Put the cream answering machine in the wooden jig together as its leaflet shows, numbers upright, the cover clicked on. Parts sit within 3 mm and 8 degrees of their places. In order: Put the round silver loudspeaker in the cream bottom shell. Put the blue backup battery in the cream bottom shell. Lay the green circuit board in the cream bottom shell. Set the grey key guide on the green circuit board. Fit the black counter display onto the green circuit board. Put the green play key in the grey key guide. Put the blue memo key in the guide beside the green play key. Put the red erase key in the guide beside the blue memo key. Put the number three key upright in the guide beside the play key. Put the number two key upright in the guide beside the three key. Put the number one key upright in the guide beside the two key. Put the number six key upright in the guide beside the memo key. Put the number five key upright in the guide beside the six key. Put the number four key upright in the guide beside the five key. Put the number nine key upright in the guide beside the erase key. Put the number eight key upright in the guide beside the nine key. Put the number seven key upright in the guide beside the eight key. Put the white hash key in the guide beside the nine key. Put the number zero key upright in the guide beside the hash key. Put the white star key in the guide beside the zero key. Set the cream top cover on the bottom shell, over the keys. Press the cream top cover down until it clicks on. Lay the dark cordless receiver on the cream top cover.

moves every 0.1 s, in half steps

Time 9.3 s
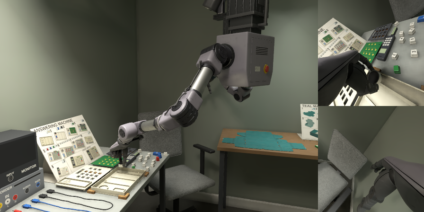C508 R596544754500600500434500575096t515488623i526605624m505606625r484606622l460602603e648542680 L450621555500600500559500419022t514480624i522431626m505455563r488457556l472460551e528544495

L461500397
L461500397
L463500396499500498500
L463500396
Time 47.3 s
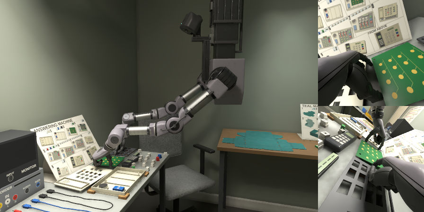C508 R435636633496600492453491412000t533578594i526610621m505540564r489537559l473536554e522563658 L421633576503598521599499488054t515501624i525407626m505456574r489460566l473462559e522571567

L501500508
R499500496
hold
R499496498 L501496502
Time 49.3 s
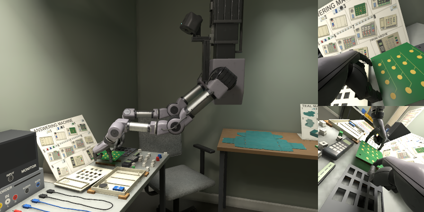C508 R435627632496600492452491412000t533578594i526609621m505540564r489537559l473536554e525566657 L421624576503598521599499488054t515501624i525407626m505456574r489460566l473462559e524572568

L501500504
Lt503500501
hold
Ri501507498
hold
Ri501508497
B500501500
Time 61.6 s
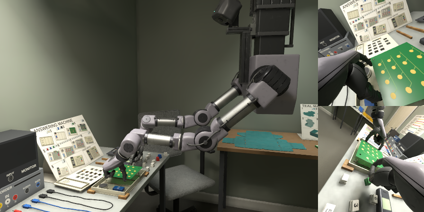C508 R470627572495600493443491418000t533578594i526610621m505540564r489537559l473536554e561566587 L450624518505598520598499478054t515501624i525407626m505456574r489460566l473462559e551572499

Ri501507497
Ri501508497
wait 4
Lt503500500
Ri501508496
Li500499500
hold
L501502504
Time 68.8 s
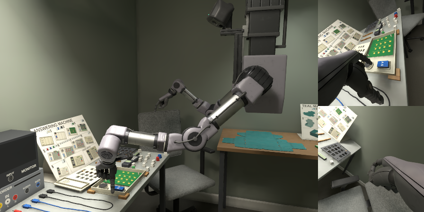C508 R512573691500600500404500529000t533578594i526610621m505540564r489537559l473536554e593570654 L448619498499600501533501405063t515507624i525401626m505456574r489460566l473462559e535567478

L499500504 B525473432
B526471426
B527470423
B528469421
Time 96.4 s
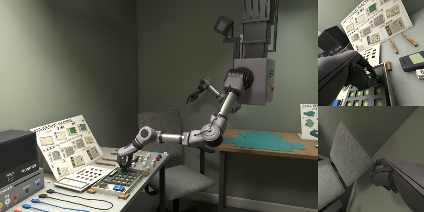C508 R578572780500600500416500555000t533578594i526610621m505540564r489537559l473536554e648570723 L454625554485599505599515501002t514466625i521442626m505456566r488459559l473461554e564577530

hold
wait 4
L498506501502502499500
L497510499
L501508497503500501500
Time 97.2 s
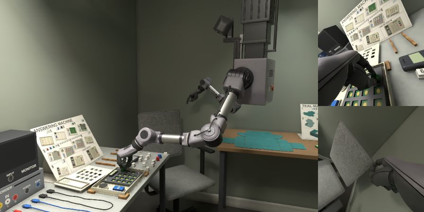C508 R578572780500600500416500555000t533578594i526610621m505540564r489537559l473536554e648570723 L454626554486599506599514501000t514465625i521443626m505456566r488459559l473461554e564577530

hold
L502504499
L501504502t501495499i500505499
Lt500499500i500501500
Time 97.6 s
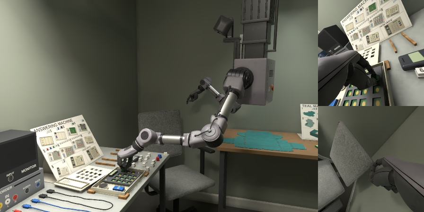C508 R578572780500600500416500555000t533578594i526610621m505540564r489537559l473536554e648570723 L454627554485599506599515501000t514464624i521444626m505456566r488459559l473461554e565577530

Lt500501500i500499500
hold
Lt500501499i500500499
Li500500499
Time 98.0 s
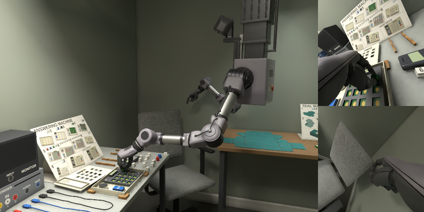C508 R578572780500600500416500555000t533578594i526610621m505540564r489537559l473536554e648570723 L454627554485599506599515501002t514467624i521442626m505456566r488459559l473461554e565577530

Lt500502500i500498500
Lt501506500i501493500m500500502r500501502l500500502
Lt502507500i501492500m500500505r500501504l500501503
Lt501505500i500494500m500500506r500501505l500501504
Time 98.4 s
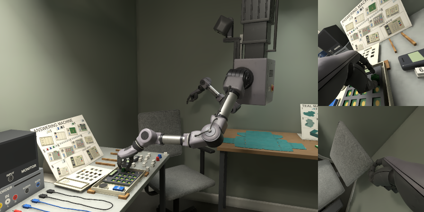C508 R578572780500600500416500555000t533578594i526610621m505540564r489537559l473536554e648570723 L454627554485599506599515501012t515473624i522435626m505457569r489460562l473462556e565577530

Lt501500500i500499500m500500505r500500504l500501503
Lt500498500m500500503r500500503l500500502
Lm500500502l500500502
L500492500l500500501
L502484499m500500501
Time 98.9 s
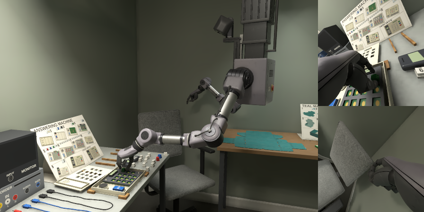C508 R578572781500600500416500555000t533578594i526610621m505540564r489537559l473536554e648570723 L455626554485599506599515501010t515472624i522435626m505457574r489460566l473462559e565577529

L501480497
L501482497
L500488500
hold
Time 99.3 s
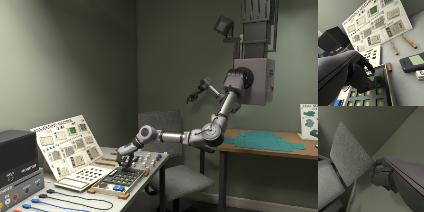C508 R578572780500600500416500555000t533578594i526610621m505540564r489537559l473536554e648570723 L455623554485599506599515501010t515472624i522435626m505457574r489460566l473463559e565576527

hold
hold
hold
L512486517499504498500t500503500i500497500
L529476539499506496500
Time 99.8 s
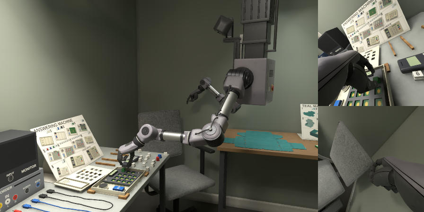C508 R578572780500600500416500555000t533578594i526610621m505540564r489537559l473536554e648570723 L457621556486599506599514499012t515473624i522434626m505457574r489460566l473463559e565576527

L545482561499510496500
L557496577498512494500
L564502584497514492500
L562500586497514492500
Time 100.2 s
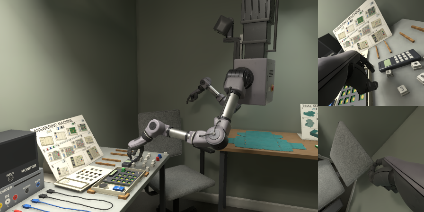C508 R578572781500600500416500555000t533578594i526610621m505540564r489537559l473536554e648570723 L469619572490599505599510490015t515475624i522433626m505457574r489460566l473463559e571581530

L560498585498514494500
L560500587498514494500
L563502588495514493500
L562500586495514493500
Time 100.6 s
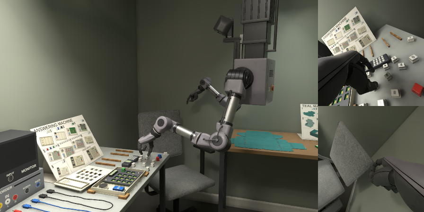C508 R578572780500600500416500555000t533578594i526610621m505540564r489537559l473536554e648570723 L482619590494600503598506480015t515475624i522432626m505457574r489460566l473463559e578590544

L563500588496516495500
L563500588498516494500
L563502588497514492500
L558504581495512493500
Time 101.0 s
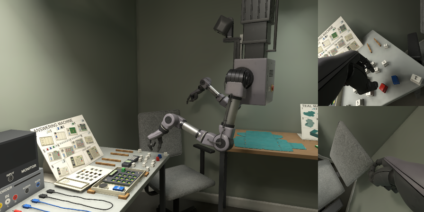C508 R578572780500600500416500555000t533578594i526610621m505540564r489537559l473536554e648570723 L496619609499600501595502470015t515475624i522432626m505457574r489460566l473463559e588596564

L548520564496510495500
L529532541497508499500
L512524515499504498500
L503508503
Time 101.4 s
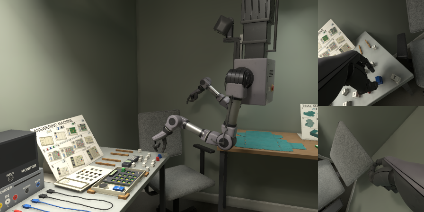C508 R578572780500600500416500555000t533578594i526610621m505540564r489537559l473536554e648570723 L501624616500600500594500466015t515475624i522432626m505457574r489460566l473463559e595597576

hold
hold
L500500500
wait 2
L500514500501498502500
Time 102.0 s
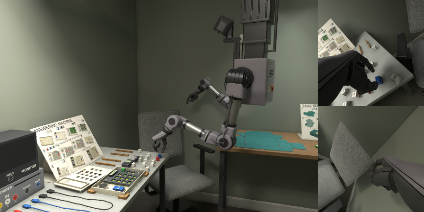C508 R578572780500600500416500555000t533578594i526610621m505540564r489537559l473536554e648570723 L501624616500600500594500466015t515475624i522432626m505457574r489460566l473463559e595597576

L500528500501496502500
L502534499
L500528500
L499516498
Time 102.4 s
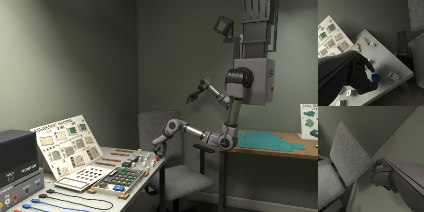C508 R578572780500600500416500555000t533578594i526610621m505540564r489537559l473536554e648570723 L501631616500600500594500467015t515475624i522432626m505457574r489460566l473463559e597597575

hold
L500500500
Lt500497500i500502500
Lt500494500i500506500
hold
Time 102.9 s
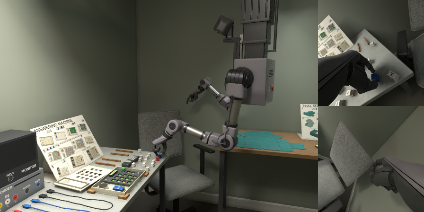C508 R578572780500600500416500555000t533578594i526610621m505540564r489537559l473536554e648570723 L501631616500600500594500467010t515471624i522436626m505457574r489460566l473463559e597597575

Lt500495500i500506500
Lt500496500i500506500
Lt500498499i500503499
Lt501495498i500506497m500500498r500500498l500500498
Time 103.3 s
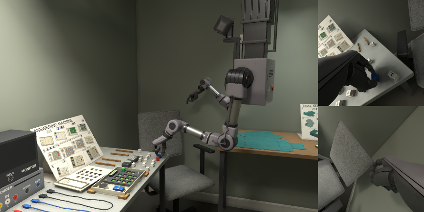C508 R578572780500600500416500555000t533578594i526610621m505540564r489537559l473536554e648570723 L501631616500600500594500467007t515469625i522439626m505457574r489460566l473463559e597597575

Lt501494498m500500497r500500497
L500496500t501492498i500507498m500500497l500500497
L500476500m500500497r500500497
L499452498t501493499m500500497r500500497l500500498
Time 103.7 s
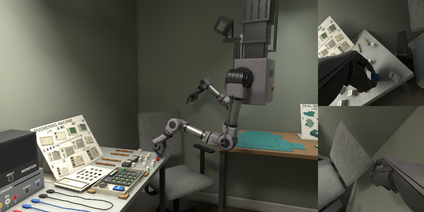C508 R578572780500600500416500555000t533578594i526610621m505540564r489537559l473536554e648570723 L501627616500600500594501467005t515468624i522439626m505457570r489460562l473463556e597597575

L497440484501508502500m500500497l500499498
L495444468501516502500
L491464444503526501500m500499498r500499498l500499498
L487486428503534503500
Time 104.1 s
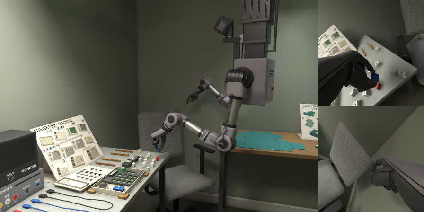C508 R578572781500600500416500555000t533578594i526610621m505540564r489537559l473536554e648570723 L500618608498600502589503454006t515468625i522439626m505456567r488459559l473461554e591597564

L486496420504538505500
L488500419506540504500
L488500419507540502500
L486500420507540502500
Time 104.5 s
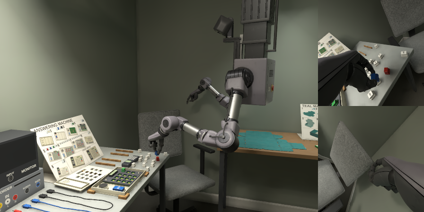C508 R578572780500600500416500555000t533578594i526610621m505540564r489537559l473536554e648570723 L497617591496600505572507431006t515468625i522439626m505456567r488459559l473461553e582583527

L487500422507540502500
L486502420509540501500
L487500422508536499500
L487500426506534500500
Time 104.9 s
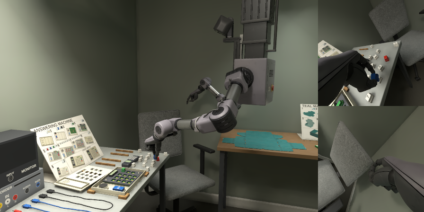C508 R578572780500600500416500555000t533578594i526610621m505540564r489537559l473536554e648570723 L495618575498599511550510414006t515468625i522439626m505456567r488459559l473461553e570552502

L486500431506532500500
L484500431504530501500
L485498435504528501500
L488498449504526501500
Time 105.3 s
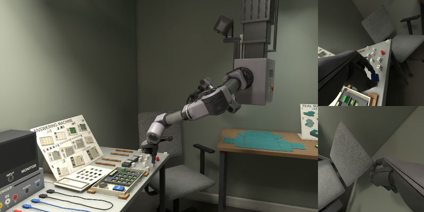C508 R578572780500600500416500555000t533578594i526610621m505540564r489537559l473536554e648570723 L492618562499599514530514405006t515468625i522439626m505456567r488459559l473461553e560534499

L493498462504520499500
hold
L500500494
L499500498500500500500
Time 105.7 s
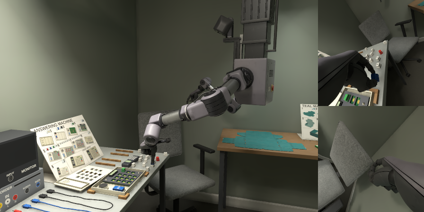C508 R578572781500600500416500555000t533578594i526610621m505540564r489537559l473536554e648570723 L492617558501599516523515404006t515468625i522439626m505456567r488459559l473461553e560535499

hold
L500500500
R500498500 L501498502
R500488500e500488500 L500488500e500490500
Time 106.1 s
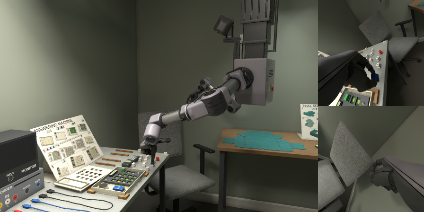C508 R578572780500600500416500555000t533578594i526610621m505540564r489537559l473536554e648570723 L492617558501599516523515404006t515468625i522439626m505456567r488459559l473461553e559534499

R500474500e500472500 L500474500e500476500
R500460500e500460500 L500460500e500460500
R500450500e499454503 L500450500e496442499
R500446500e497452503 L500446500e493436498
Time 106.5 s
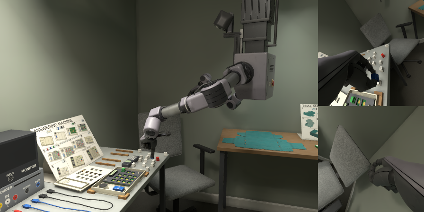C508 R578563780500600500416500555000t533578594i526610621m505540564r489537559l473536554e647563723 L492608558501599516523515404006t515468625i522439626m505456567r488459559l473461553e559526499

R500452500e498454501 L500452500e497448499
R500456500e500456500 L500456500e500456500
R500458500e500458500 L500458500e500456500
R500458500e500458500 L500458500e500458500
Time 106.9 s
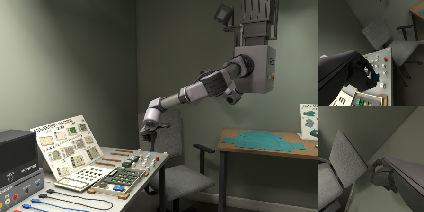C508 R578553780500600500416500555000t533578594i526610621m505540564r489537559l473536554e647553724 L492598558501599516523515404006t515468625i522439626m505456567r488459559l473461553e558515499

R500462500e500460500 L500462500e502462499
R500460500e500460500 L500460500e500460500
R500464500e501462497 L499464498e503468501
R500474500e505466496 L499474498e509486501
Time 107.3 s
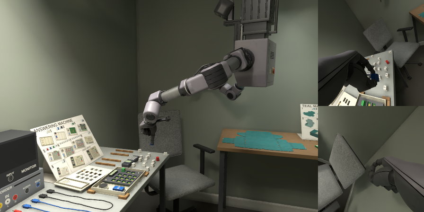C508 R578545780500600500416500555000t533578594i526610621m505540564r489537559l473536554e647545724 L492590558501599516523515404006t515468625i522439626m505456567r488459559l473461553e559507499

hold
L503500501
hold
Lt502493498m500500499
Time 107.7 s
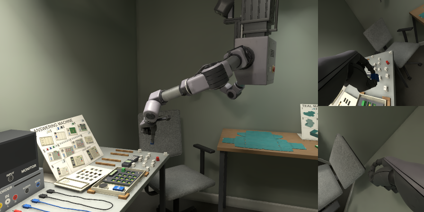C508 R578545780500600500416500555000t533578594i526610621m505540564r489537559l473536554e648543723 L492590558501599516523515404006t515468625i522439626m505456567r488459559l473461553e560507499

hold
B500502499
B498509494
B495521485
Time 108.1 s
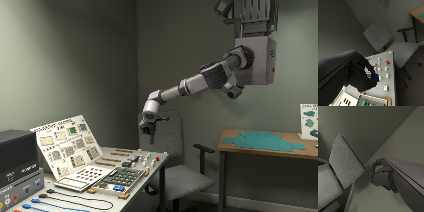C508 R579544779500600500417500556000t533578594i526610621m505540564r489537559l473536554e648543722 L490590558501599516522515404006t515468624i522439626m505456566r488459559l473461553e558507499

B492535474
B489547466
B488556459
B487560456
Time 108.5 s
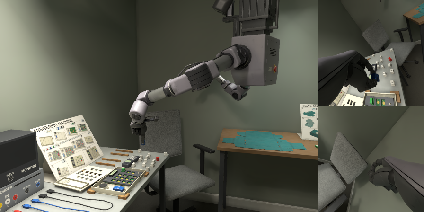C508 R590545765500600500423500564000t533578594i526610621m505540564r489537559l473536554e651543703 L478590555503599516512515402006t515468624i522439626m505456566r488459559l473461553e541507490

L498498501 B487560455
B488556459
B489550463
B491541470
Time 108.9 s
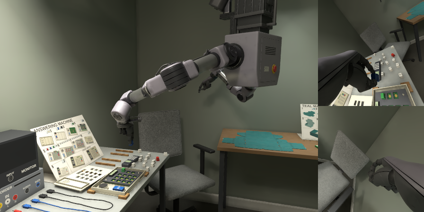C508 R599545748500600500432500573000t533578594i526610621m505540564r489537559l473536554e654543678 L463589552504599515500515401006t515468624i522439626m505456566r488459559l473461553e517507480

B494528479
B497515488
hold
hold
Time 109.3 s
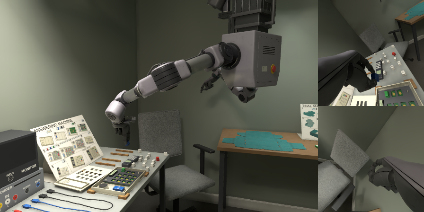C508 R602545744500600500434500575000t533578594i526610621m505540564r489537559l473536554e653543670 L459589553505599515497515401006t515468624i522439626m505456566r488459559l473461553e509507478

hold
hold
hold
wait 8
L503500501
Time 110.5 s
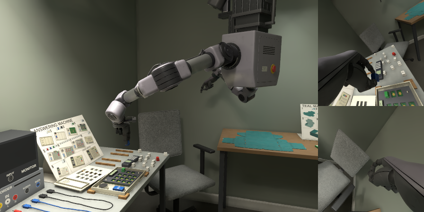C508 R602545744500600500434500575000t533578594i526610621m505540564r489537559l473536554e653543671 L460589553505599515497515401006t515468624i522439626m505456566r488459559l473461553e509507478

hold
hold
hold
L500518500
L499538498
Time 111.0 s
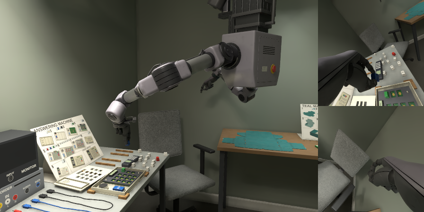C508 R602545744500600500434500575000t533578594i526610621m505540564r489537559l473536554e653543671 L460591553505599515497515401006t515468624i522439626m505456566r488459559l473461553e510508478

L502548499
L500548500
L500548500
L500548500
